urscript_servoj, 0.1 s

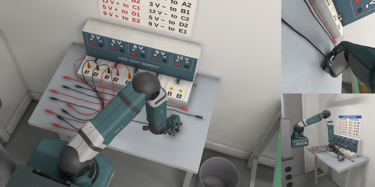R joints 30 56 119 -37 -30, 489 -254 -3, -3 -33 -94, 99 -11 1, 0, tips 18 37 105, 19 58 106, 6 44 71. Torso joints 706. Base. Camera -316 -374 1517, 52 20 -83, 36 -93 0
servoj([0.5272, 0.9821, 2.0712, -0.6392, -0.5271])
rq_move(255)
set_thumb([0.018, 0.037, 0.105])
set_index([0.019, 0.058, 0.106])
set_middle([0.006, 0.044, 0.071])
set_torso([0.706])
set_base([0.000, 0.000, 0.0000])

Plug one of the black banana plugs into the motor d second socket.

servoj([0.5313, 0.9813, 2.0738, -0.6337, -0.5332])
set_thumb([0.019, 0.049, 0.098])
set_index([0.021, 0.045, 0.099])
set_middle([0.006, 0.044, 0.068])
set_base([0.000, 0.000, 0.0001])
